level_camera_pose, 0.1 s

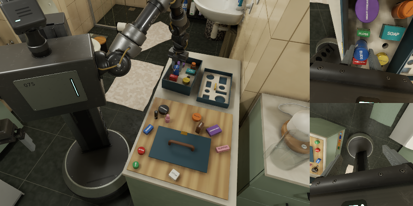R -423 537 262, 0 100 0, -96 0 -28, 110. L 139 792 949, 0 100 0, 87 0 -49, 37. Camera 868, 0 77 64, 100 0 0
R394634316500600500404500472110 L535698487500600500587500451037

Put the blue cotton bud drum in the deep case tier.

L535698487500600500587500451000
